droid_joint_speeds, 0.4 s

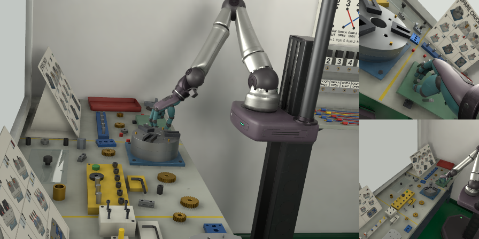R joints 73 46 59 136 45 -26 -82, 420 -75 43, 0 0 -100, 100 0 0, 20, tips 15 29 125, 25 65 126, 7 64 126, -10 41 63, -22 40 57. Torso joints 705. Base. Camera 830 1626 631, -26 -92 -30, -97 23 11

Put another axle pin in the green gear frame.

[0.01, -0.10, 0.02, 0.00, 0.07, 0.08, -0.01, 0.81, 0.000, 0.000, 0.000, 0.000, -0.003, -0.001, -0.001, -0.003, 0.000, 0.000, 0.000, 0.004, 0.000, 0.000, 0.003, 0.000, 0.000, 0.000, 0.000]
